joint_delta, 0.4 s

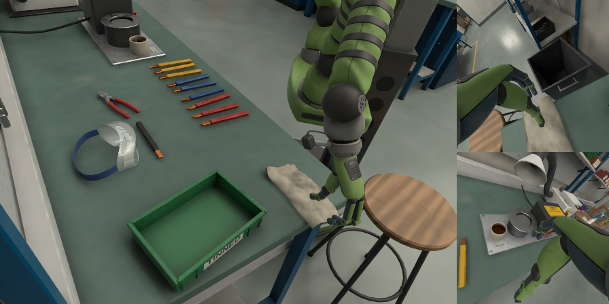R joints -48 37 -24 79 -28 45 41, 681 34 216, 0 0 -100, 100 0 0, 118, tips 15 -28 141, 23 110 144, 6 110 144. L joints 91 3 8 108 -39 38 80, 76 788 44, 13 -13 -98, 70 -69 19, 52, tips 15 -8 146, 23 -74 143, 6 -74 144. Torso joints 398. Camera 251 1271 599, 9 -73 -68, -97 -20 9

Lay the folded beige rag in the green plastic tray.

R500500500500500500501500 L533528509466601513398502t500502500i500499501m500499500
